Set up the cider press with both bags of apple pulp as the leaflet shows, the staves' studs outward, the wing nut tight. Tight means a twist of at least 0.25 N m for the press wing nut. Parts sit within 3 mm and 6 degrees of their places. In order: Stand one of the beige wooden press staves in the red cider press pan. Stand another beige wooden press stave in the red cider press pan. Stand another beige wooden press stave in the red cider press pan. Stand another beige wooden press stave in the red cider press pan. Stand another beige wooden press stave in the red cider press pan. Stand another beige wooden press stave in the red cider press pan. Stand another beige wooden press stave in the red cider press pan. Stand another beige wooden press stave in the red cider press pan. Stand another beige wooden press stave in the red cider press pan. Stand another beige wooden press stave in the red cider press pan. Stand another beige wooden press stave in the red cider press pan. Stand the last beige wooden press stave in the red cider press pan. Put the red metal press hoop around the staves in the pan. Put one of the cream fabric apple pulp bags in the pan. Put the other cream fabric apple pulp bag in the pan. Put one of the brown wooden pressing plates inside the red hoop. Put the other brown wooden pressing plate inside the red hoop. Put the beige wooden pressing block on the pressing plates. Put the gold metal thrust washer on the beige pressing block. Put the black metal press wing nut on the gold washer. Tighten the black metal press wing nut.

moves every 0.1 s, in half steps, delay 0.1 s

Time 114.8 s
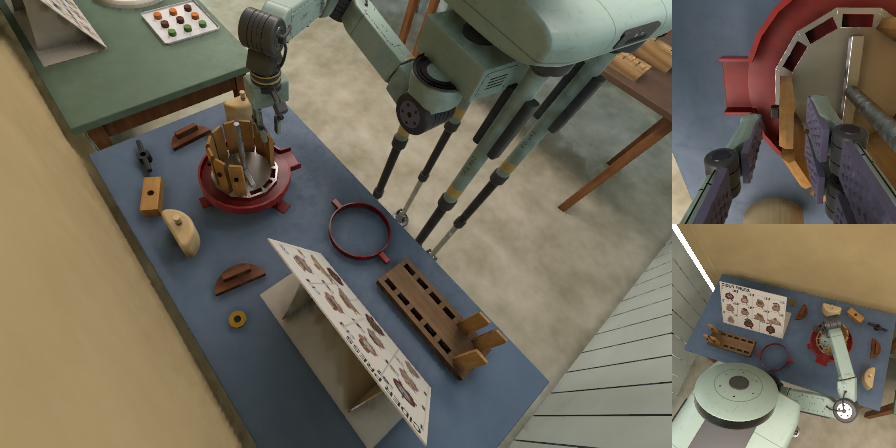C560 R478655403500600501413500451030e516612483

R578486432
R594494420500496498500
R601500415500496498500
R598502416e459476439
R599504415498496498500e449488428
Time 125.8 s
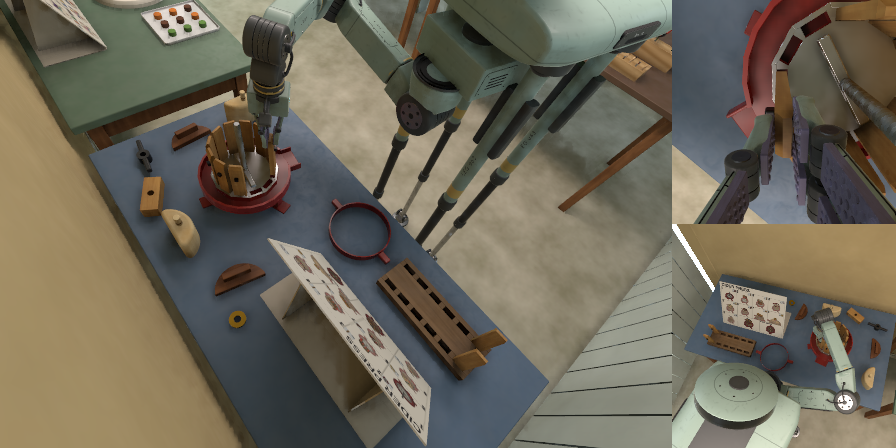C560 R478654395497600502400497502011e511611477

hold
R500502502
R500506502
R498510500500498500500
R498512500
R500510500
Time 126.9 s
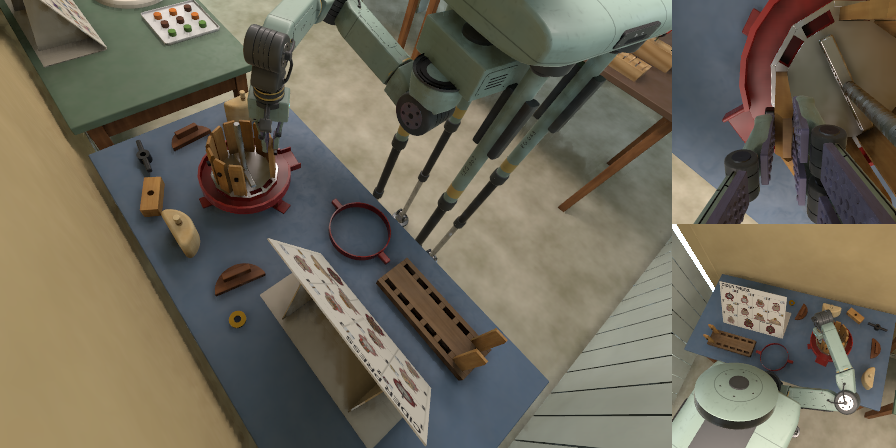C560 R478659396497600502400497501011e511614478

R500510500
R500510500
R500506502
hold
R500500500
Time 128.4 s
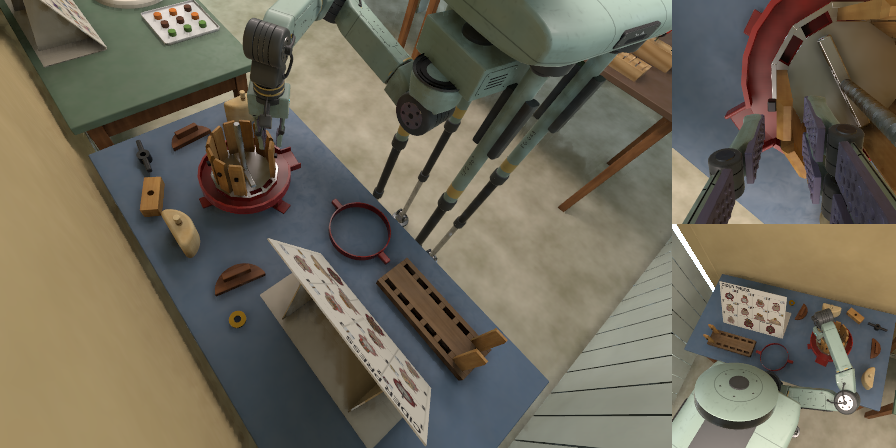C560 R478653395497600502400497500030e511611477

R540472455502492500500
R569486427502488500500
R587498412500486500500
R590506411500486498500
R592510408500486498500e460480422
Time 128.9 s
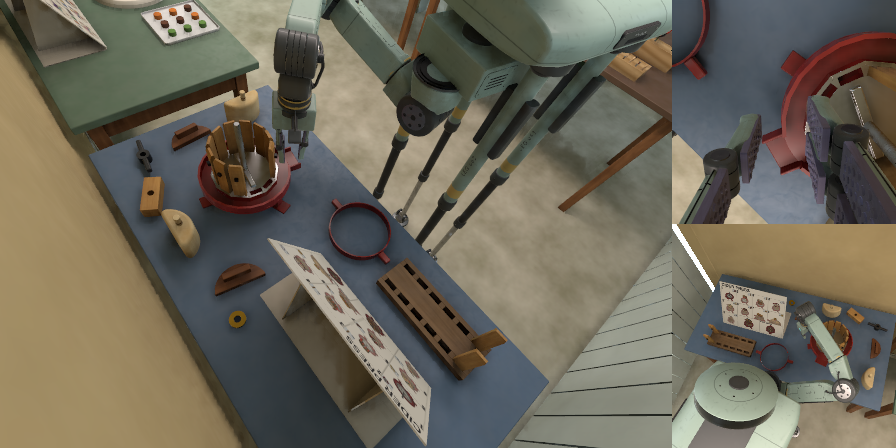C560 R496650376497600503401497490030e504603464

R592512407498486498500e447502408
R594510406498484498500e449502396
R596510406499484496500e450510379
R596508406500484498500e461506373
R590506409498486498500e474506370
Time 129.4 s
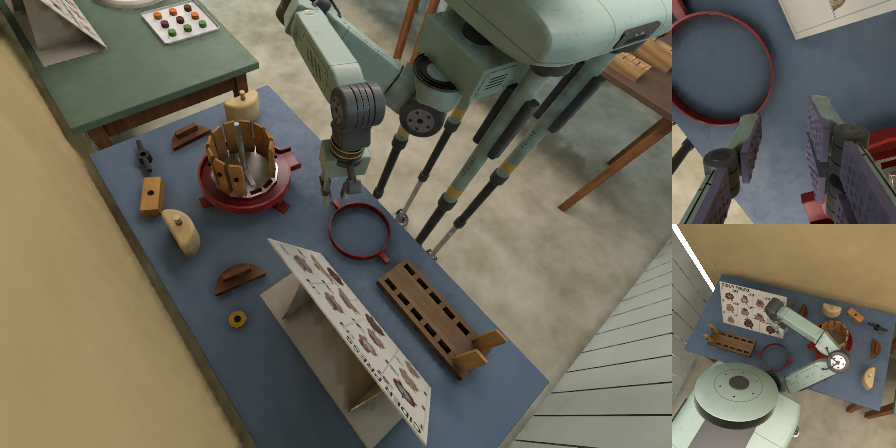C560 R522652351497600503403498475030e492602433

R592506408498486498500e481512363
R590508409498484498500e498504366
R590508407498484498500e507512362
R589506405498486498500e518520362
R591508405497486496500e533512369
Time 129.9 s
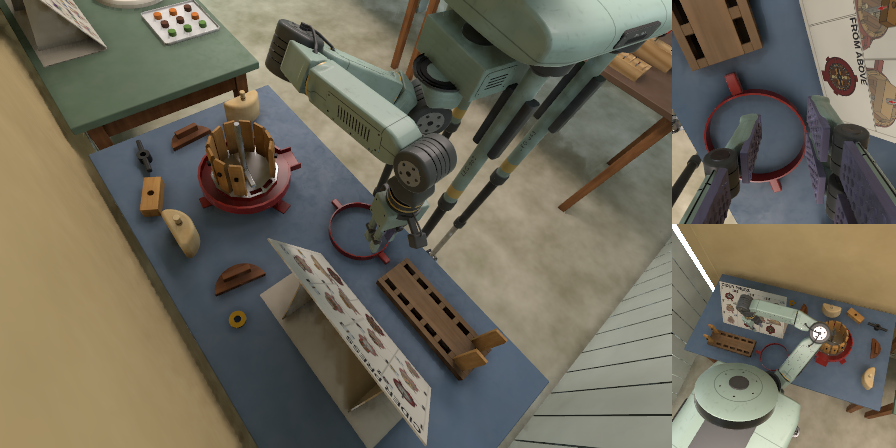C560 R547654326498600502408499462030e492605395

R590508407498484498500e548500380
R594508406498484498500
R592510407498486498500
R591510405498486498500
R595510404498484498500
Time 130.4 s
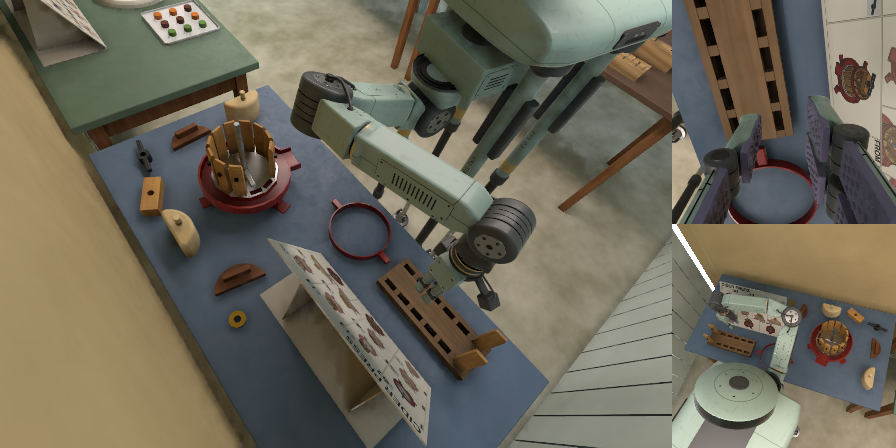C560 R572656300499600502414500449030e510605363

R594512406496484499500
R592514408496484499500
R578522419498488498500
R563528437498490500500
R537532460496494501500
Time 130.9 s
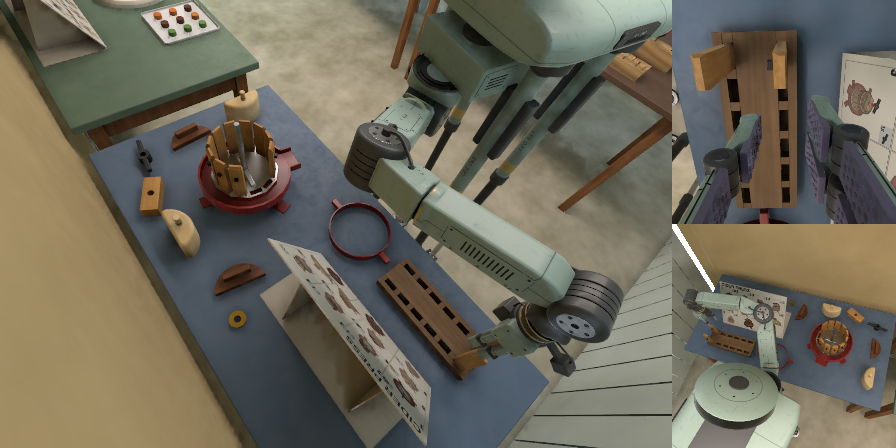C560 R593660280500600502420501439030e529609345

R517532480
R501522494498500498500
R500512498
hold
hold
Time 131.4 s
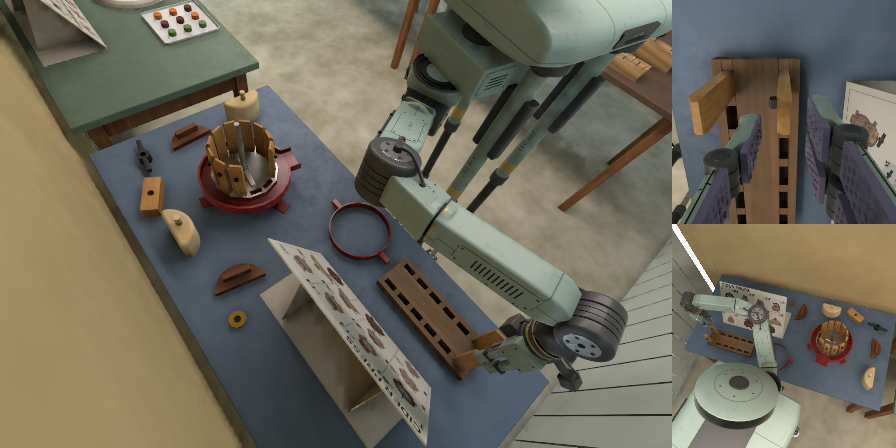C560 R597666276500600500422500438030e535612340

hold
R498518500
R498536500
R496546501
R496546501
R498536502
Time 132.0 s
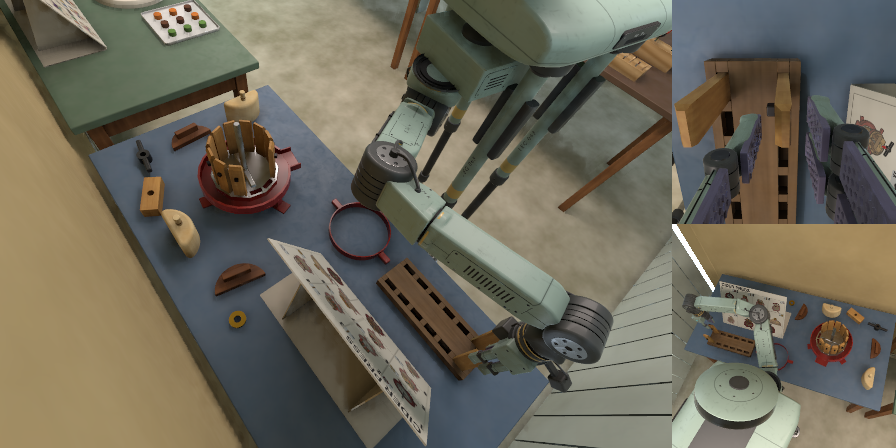C560 R596674276500600500422500438030e533616340

R500522502
R500512500
R500506498500500500470
R500502498
hold
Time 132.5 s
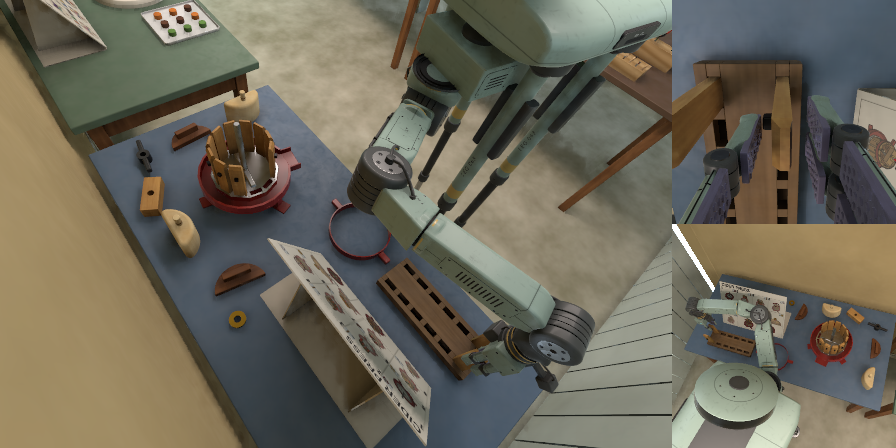C560 R596678276500600500422500438029e532618340

hold
hold
hold
hold
hold
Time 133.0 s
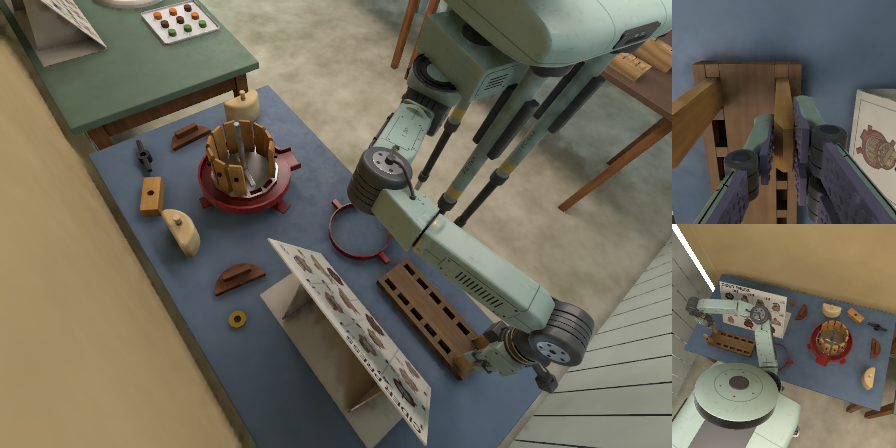C560 R596679276500600500422500438011e532618340

R500498500
R500482500
R500464500
R498456502
R494456509500502500500
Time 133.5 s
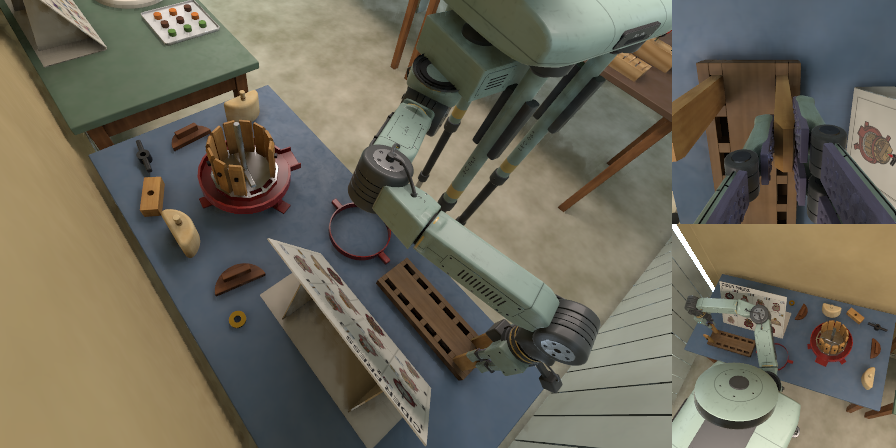C560 R596673276500600500422500438011e533615340

R469458531500508500500
R439462555500516500500
R419470573500522498500
R408478583502526500500
R404484590504528499500
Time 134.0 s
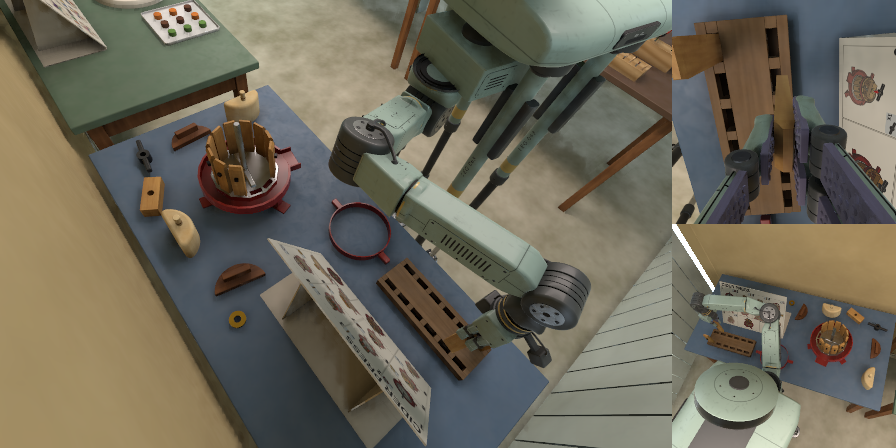C560 R585664287500600498415499447011e520609351

R404486590502528500500e417490596
R402488591502528502500e417518596
R404490584504528501500e428528592
R404490584504528499500e437516604
R404488584502528500500e449506614
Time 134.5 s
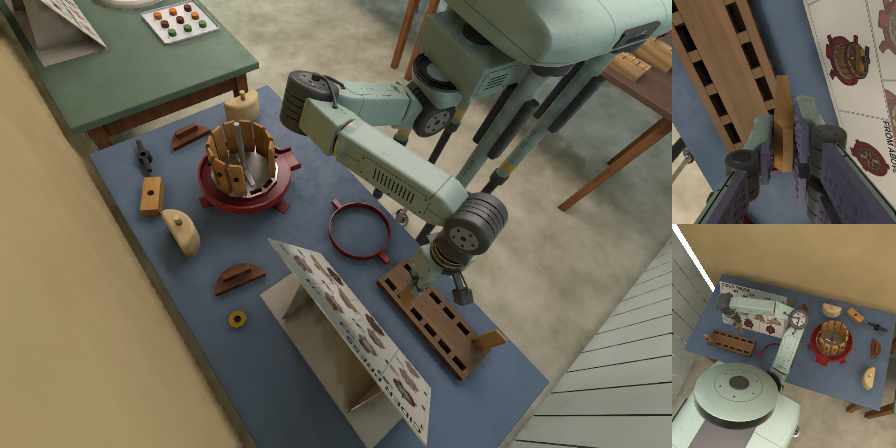C560 R559660311500600499404500470011e498609377

R406488584502528502500
R404488584502528502500
R401490585502528500500e481494632
R399492587502528500500
R397490590502528500500
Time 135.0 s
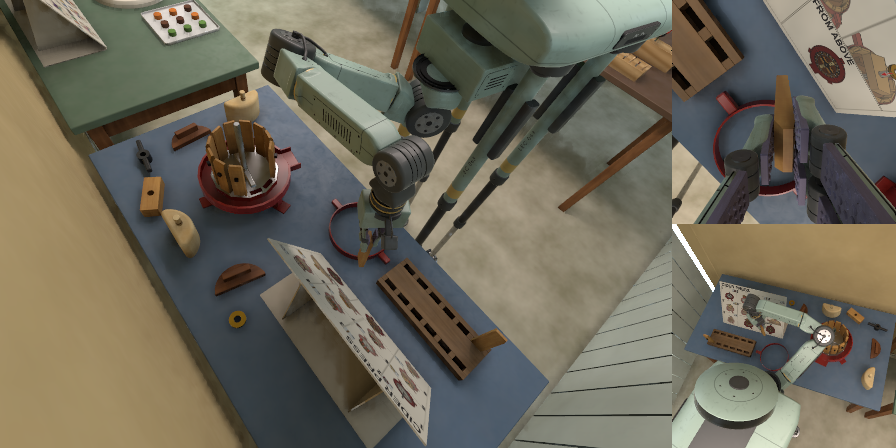C560 R530657336500600499400500499011e487610418

R398488592502528500500
R401488589502528500500
R403490586502526502500e526506609
R403490586502526502500e532502602
R403488586502528502500e543486595
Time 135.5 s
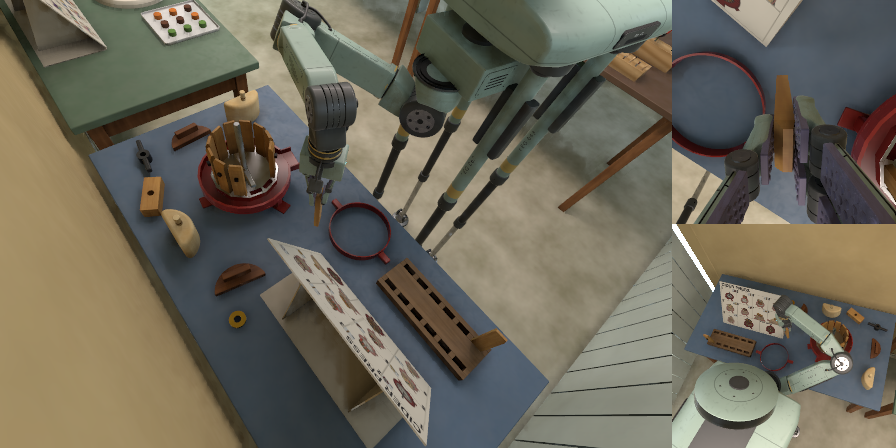C560 R503654360500600500403500524011e492614450

R403492588500528502500e550478590
R411498587500526502500e543494575
R419506577500524502500
R432514560500520500500
R456520537502512500500
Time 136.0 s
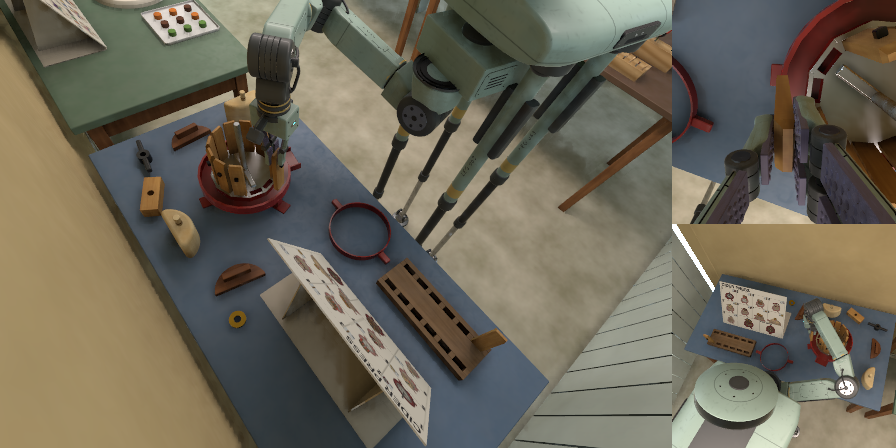C560 R479653383500600500412500547011e503614469

R481522516
R493516504500502502500
R498510500
hold
hold
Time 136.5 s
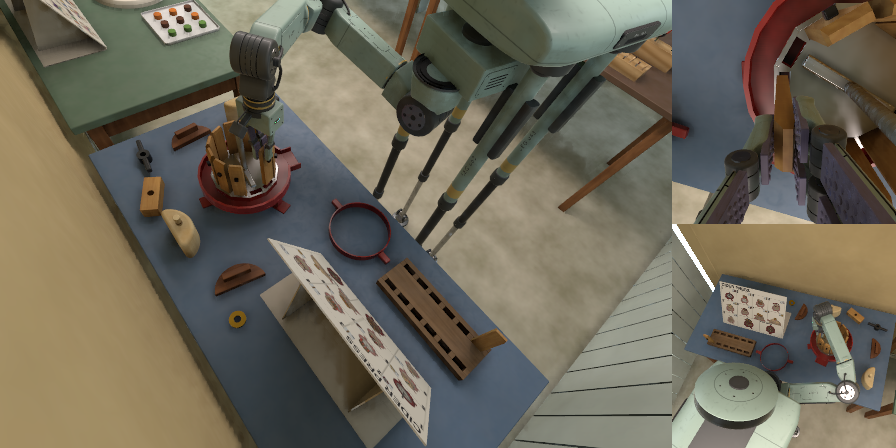C560 R475658386500600500414500551011e503616470

hold
R500502500
R500506500
R498510500502500502500
R498512500
R500512500
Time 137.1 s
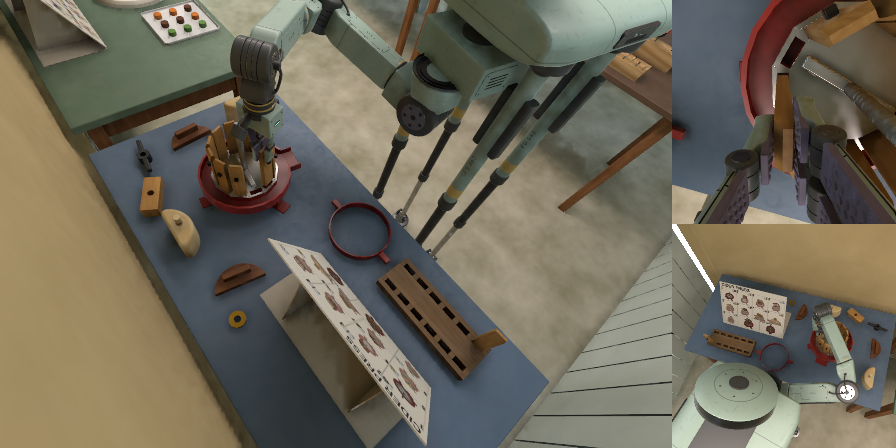C560 R475660386499600501414499551011e503616470

R500512500
R500510500502500500500
R500510498
R498510498
R498510500
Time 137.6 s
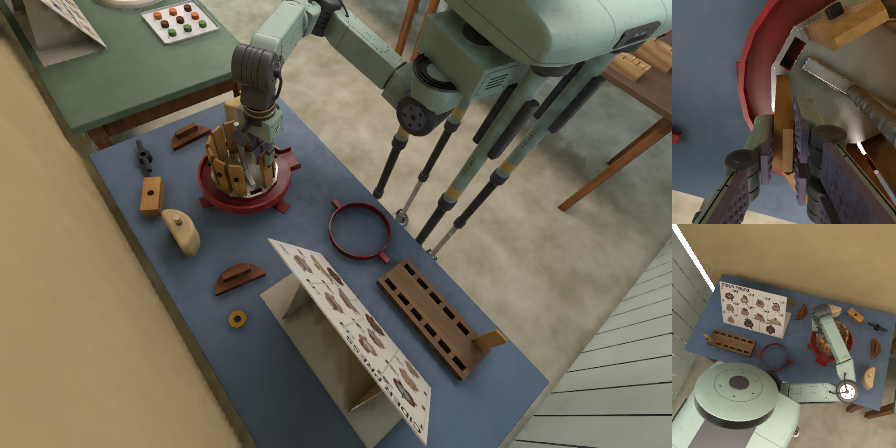C560 R475662386499600502414498551011e502617470

R500510500
R500510500
R500510500
R500508500
hold
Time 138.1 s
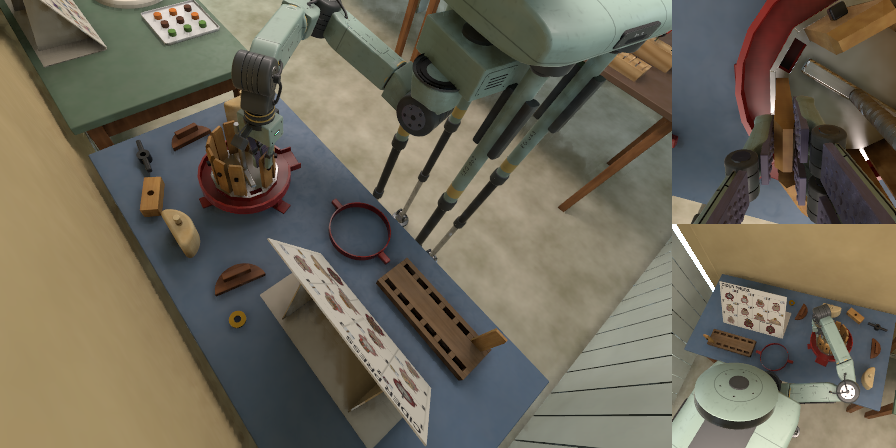C560 R474665386499600502414498551011e502619470

hold
hold
R500500500500500500514
hold
hold
hold
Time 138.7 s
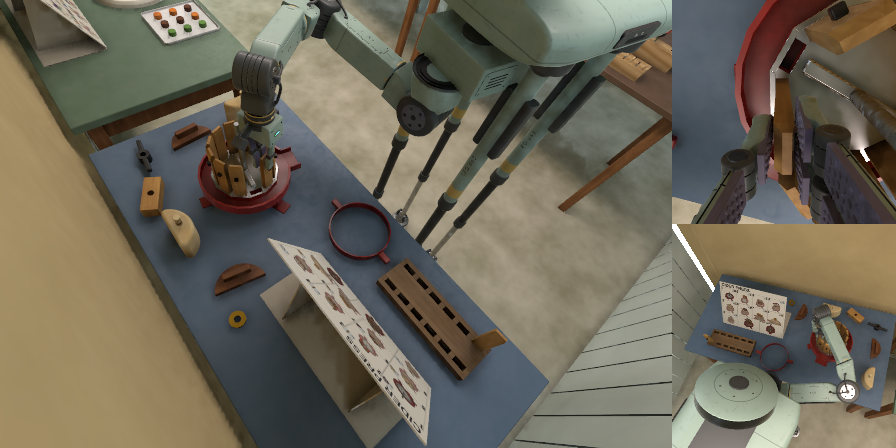C560 R474665386499600502414498551022e502619470

hold
hold
R500486500
R500462502
R505446497500500500505
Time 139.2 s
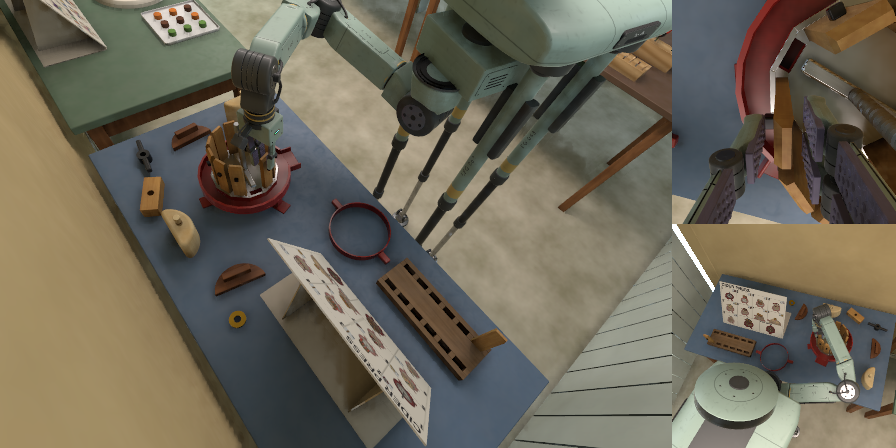C560 R474662386499600502414498551025e502617470

R514448487500496500500
R537462470500490500500
R567476448500484500500
R593490433500478500500
R602500427500474500500
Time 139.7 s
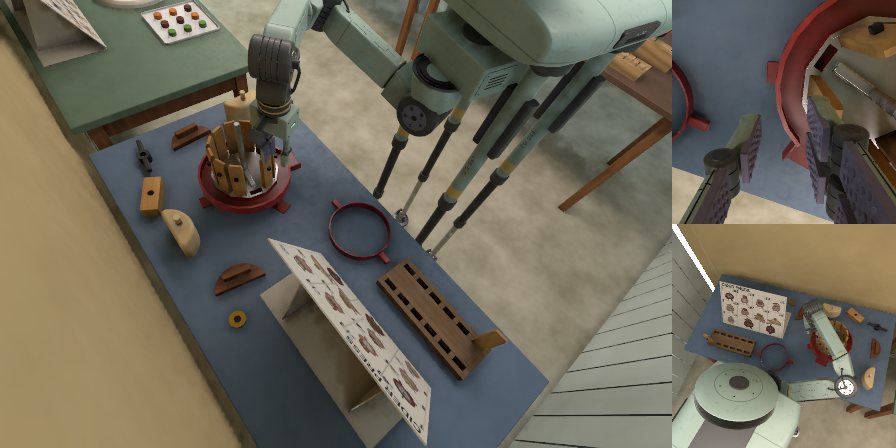C560 R488653376499600502409498541030e500610463

R607504424500472498500
R609506421500472498500
R605506422500474498500
R607508422499474496500
R609508421500472498500e469502382
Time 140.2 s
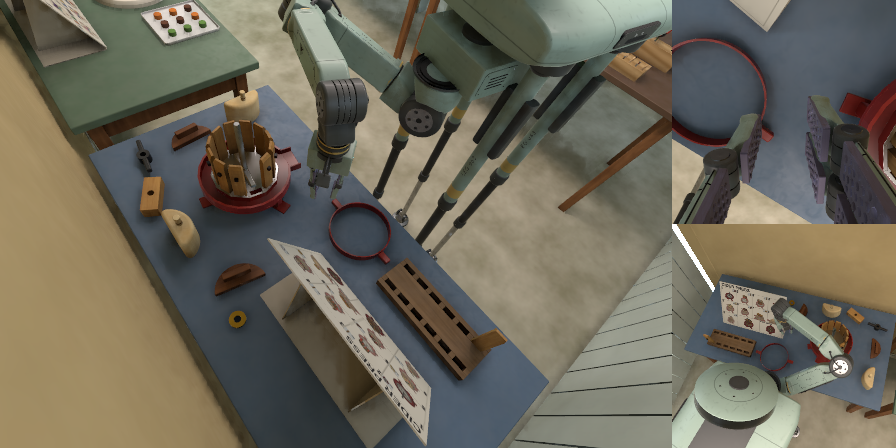C560 R517654355499600502401498516030e493603440

R607506422498472498500e471516371
R607506420498474498500e488502368
R605506422498474498500e500502365
R605506424500474498500e507516358
R607508420499474496500e523510359
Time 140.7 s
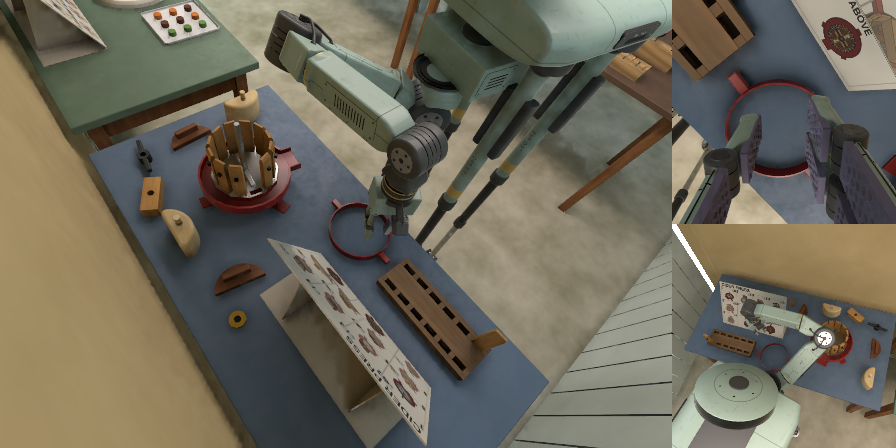C560 R546655334499600502400499490030e491605402

R608508418498472498500e541496368
R607506422498474498500e553492377
R607506422498474498500e562496382
R599506423498474498500
R601504423498472498500
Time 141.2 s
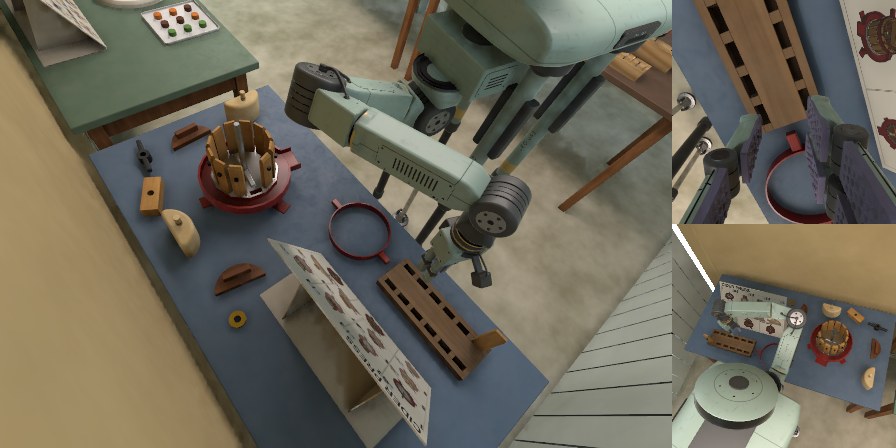C560 R576657312499600502406500465030e506604368

R601506423496474499500
R603510423496474499500
R601512425498472498500
R592514431498476498500
R576520440498480498500
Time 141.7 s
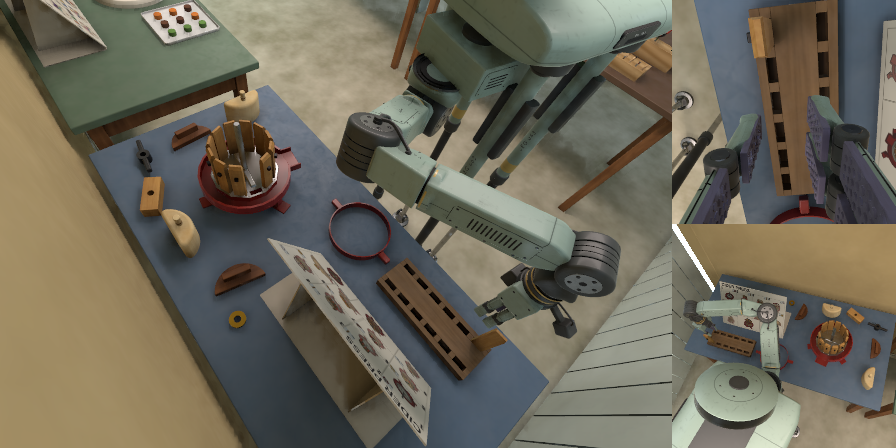C560 R603660292500600501418500443030e531607345

R553526457498486498500
R524530477496494501500
R504526491496498501500
R498514498
hold
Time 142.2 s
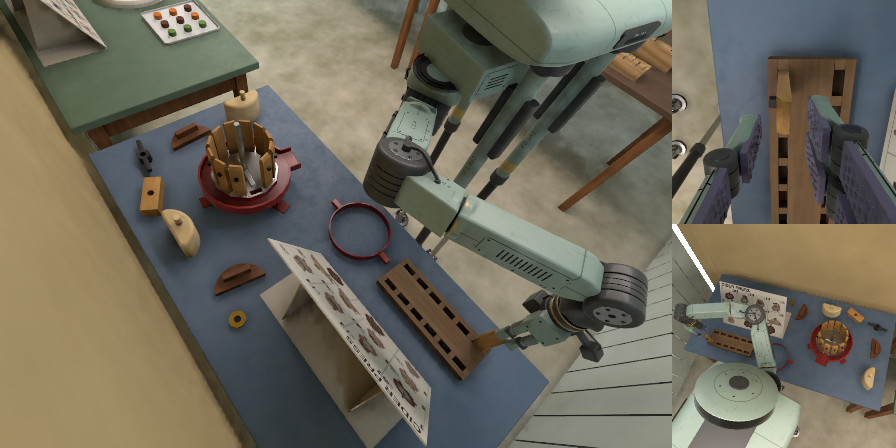C560 R611666287499600500422499438030e538611339

R498502500
hold
hold
hold
R498516500
R496534501502500498500
